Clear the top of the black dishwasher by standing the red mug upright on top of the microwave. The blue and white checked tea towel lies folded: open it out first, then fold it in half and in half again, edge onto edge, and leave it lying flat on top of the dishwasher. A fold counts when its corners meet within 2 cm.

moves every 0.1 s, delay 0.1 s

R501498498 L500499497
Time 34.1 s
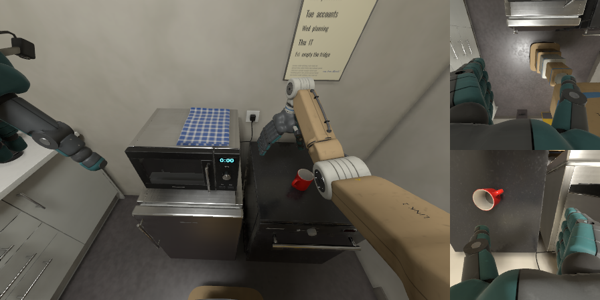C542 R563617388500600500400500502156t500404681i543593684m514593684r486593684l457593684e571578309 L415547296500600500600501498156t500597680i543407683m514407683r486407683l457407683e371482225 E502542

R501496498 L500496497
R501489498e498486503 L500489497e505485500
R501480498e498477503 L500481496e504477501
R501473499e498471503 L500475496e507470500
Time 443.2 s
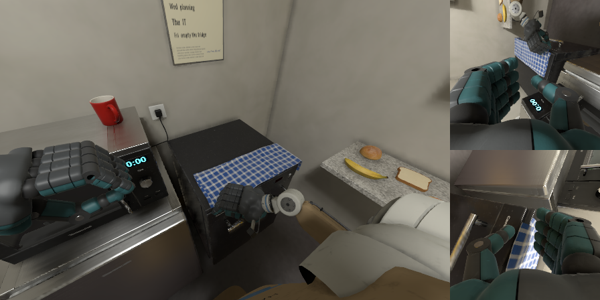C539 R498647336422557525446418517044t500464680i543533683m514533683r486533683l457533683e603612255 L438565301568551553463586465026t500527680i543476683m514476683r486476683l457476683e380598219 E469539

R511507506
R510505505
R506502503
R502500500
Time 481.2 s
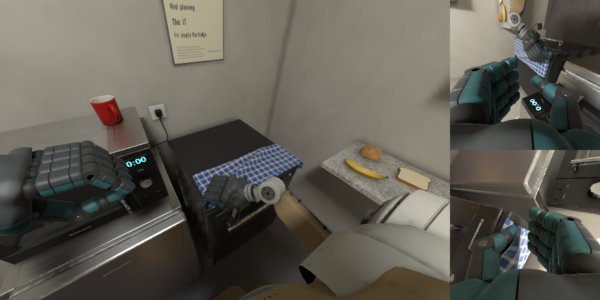C539 R482639342421556526446417517021t500472680i543519683m514519683r486519683l457519683e585622262 L438565301568551552463586465026t500527680i543476683m514476683r486476683l457476683e380598219 E469539

R498496499t500498500
R499496499i500502500m500502500r500502500l500502500
R499496499t500501500
R502496495
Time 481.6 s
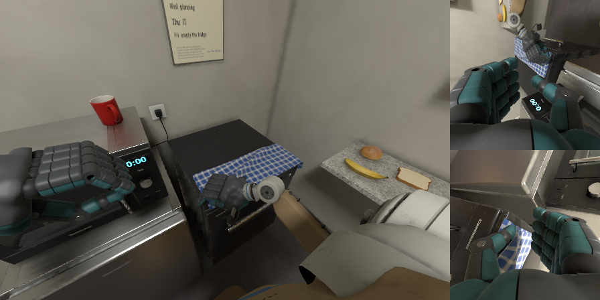C539 R482638342421556526446417517032t500469680i543527684m514527684r486527684l457527684e584622263 L438565301568551553463586465026t500527680i543476683m514476683r486476683l457476683e381598219 E469539

R504496491
R507497488
R507498488
R507499488
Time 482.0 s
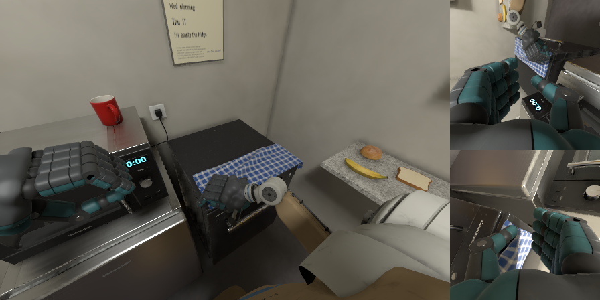C539 R483637339422556526446417517032t500469680i543527684m514527684r486527684l457527684e586622260 L438565301568551552463586465026t500527680i543476683m514476683r486476683l457476683e380598219 E469539

R507499488
R510498487
R512496487
R514493489499499499500
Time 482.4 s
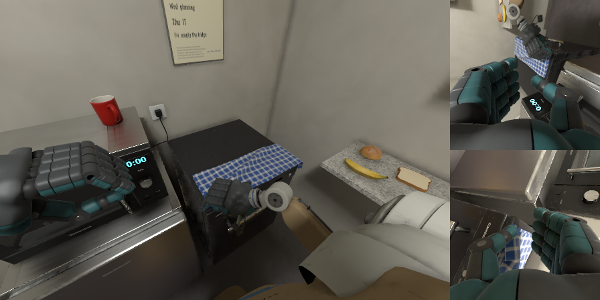C539 R486637334421556526446417517032t500470680i543528684m514528684r486527684l457527684e590620255 L438566301568551552463586465026t500527680i543476683m514476683r486476683l457476683e381598219 E469539

R513489493499499497500
R509483500498498494500
R504477506497497491500
R499475510497497490500
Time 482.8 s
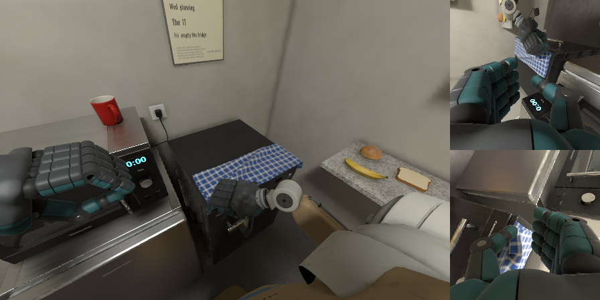C539 R491633332424560524442420518032t500470680i543527684m514527684r486527684l457527684e599614261 L438565301568551553463586465026t500527680i543476683m514476683r486476683l457476683e380598220 E469539

R496476512498498491500
R495480511498499493500
R496484508499499496500
R497491504500499498500
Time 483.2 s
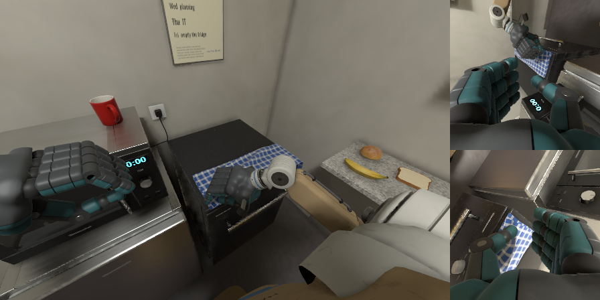C539 R490624336432570519432429519032t500470680i543528684m514528684r486528684l457528684e599611282 L438566301568551552463586465026t500527680i543476683m514476683r486476683l457476683e380598219 E469539

hold
R500498499
hold
R502499499
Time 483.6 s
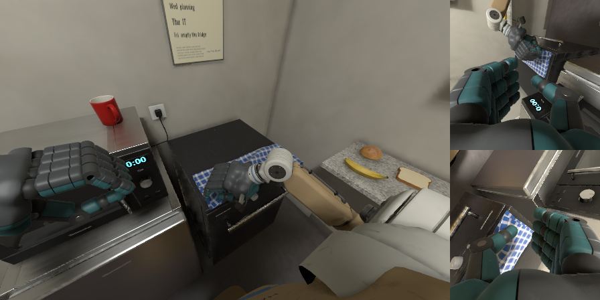C539 R490622337433572518431430518032t500470680i543528684m514528684r486528684l457528684e598610286 L438565301568551553463586465026t500527680i543476683m514476683r486476683l457476683e380598219 E469539

R508505496501500503500
R515512493502501506500
R520517491502502508500
R521520491502501509500
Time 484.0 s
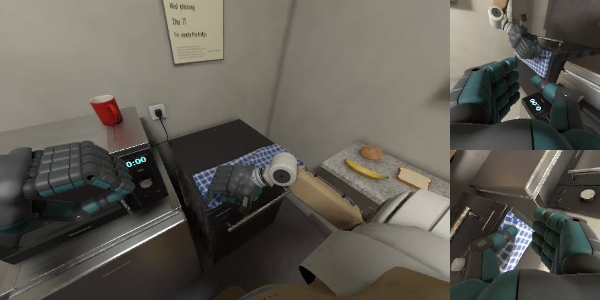C539 R493624336430569519433428518032t500470680i543528684m514528684r486528684l457528684e605607281 L438565301568551552463586465026t500527680i543476683m514476683r486476683l457476683e381598219 E469539

R520523493503501509500
R519526495503502509500
R516525496503502509500
R513524498503502509500
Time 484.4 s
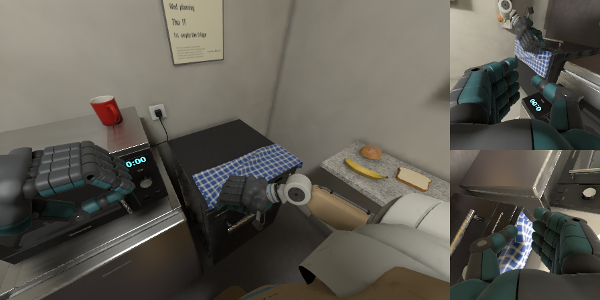C539 R501634334422558523444419516032t500470680i543528684m514528684r486528684l457528684e615600265 L438565301568551552463586465026t500527680i543476683m514476683r486476683l457476683e380598219 E469539

R511524499503501508500
R509523500503501507500
R507520500502501505500
R505515500502501504500
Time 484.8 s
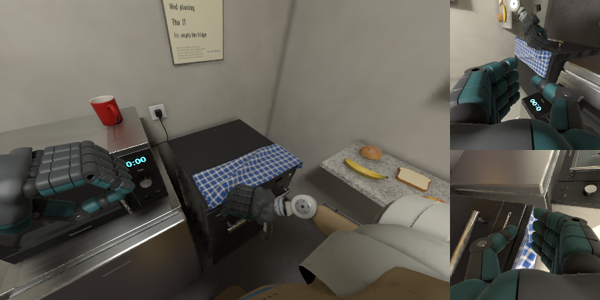C539 R505645334416547527455412514032t500470680i543528684m514528684r486528684l457528684e614602253 L438565301568551552463586465026t500527680i543476683m514476683r486476683l457476683e380598220 E469539

R503507499
R501502499
hold
R500498499500500500500
